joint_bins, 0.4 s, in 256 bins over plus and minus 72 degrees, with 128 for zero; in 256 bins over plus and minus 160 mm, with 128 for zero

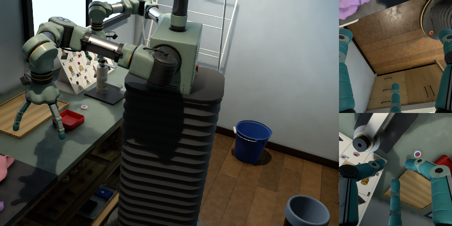R joints 94 59 -93 114 -123 109 119, 445 -302 1038, 0 0 -100, 15 99 0, 39, tips 0 -28 146, 23 13 146, -24 14 146. L joints 101 -4 80 110 -64 -118 22, 348 493 1138, 0 0 -100, 0 -100 0, 142, tips 0 82 147, 71 -41 147, -71 -41 147. Torso joints 437. Base. Camera -111 1419 1786, 8 -86 -50, -98 -15 11

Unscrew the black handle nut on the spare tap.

129 140 126 124 127 128 126 70 128 128 128 128 128 128 128 128 128 128 128 128 128 128 128 128 255 128 128 128 128 128 128 128 128 128 127 128 128 128
